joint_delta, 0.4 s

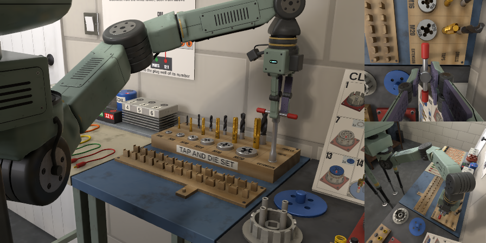R joints -22 114 85 69 70 103 -141, 791 -157 171, 0 0 -100, 100 1 0, 19. Torso joints 618. Base. Camera -40 -521 416, 75 59 -30, 62 -78 1

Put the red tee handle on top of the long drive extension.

R501499501499500500500515 B500500500
